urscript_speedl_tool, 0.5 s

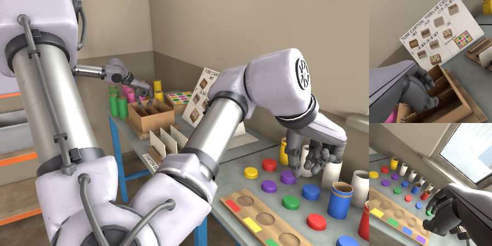R 219 301 454, 0 100 1, 89 -1 45, 21, tips 15 29 124, 22 65 125, 5 65 125, -11 40 66, -27 37 60. L -206 447 1263, 4 100 5, -88 6 -47, 23, tips 15 -28 124, 22 -66 126, 5 -66 125, -11 -40 66, -27 -38 59. Base. Camera 1374, -2 40 92, 100 4 0

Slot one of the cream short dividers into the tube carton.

speedl(in_tool([0.000, 0.000, 0.000, 0.00, 0.00, 0.00]), a=5) # right
rq_move(200) # right
set_thumb([0.000, 0.000, 0.000]) # right
set_index([0.000, 0.000, 0.000]) # right
set_middle([0.000, 0.000, 0.000]) # right
set_ring([0.000, 0.000, 0.000]) # right
set_little([0.000, 0.000, 0.000]) # right
speedl(in_tool([0.230, 0.047, -0.007, -0.05, 0.02, 0.03]), a=5) # left
rq_move(195) # left
set_thumb([0.000, 0.000, 0.000]) # left
set_index([0.000, 0.000, 0.000]) # left
set_middle([0.000, 0.000, 0.000]) # left
set_ring([0.000, 0.000, 0.000]) # left
set_little([0.000, 0.000, 0.000]) # left
set_base([0.000, 0.000, 0.000])
